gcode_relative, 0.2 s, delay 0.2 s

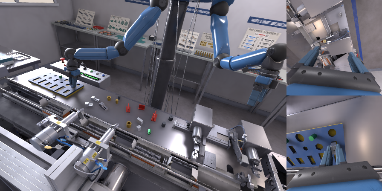R 131 -772 951, -2 -11 -99, 57 82 -10, 16. L 661 160 1185, 21 -2 -98, -38 92 -10, 94. Base. Camera 1059 -518 1523, -78 23 -58, 20 97 12

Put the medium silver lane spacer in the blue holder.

T1 G91 G1 X-0.5 Y-0.6 Z-5.9 A3.2 B-0.2 C0.0 S0.4
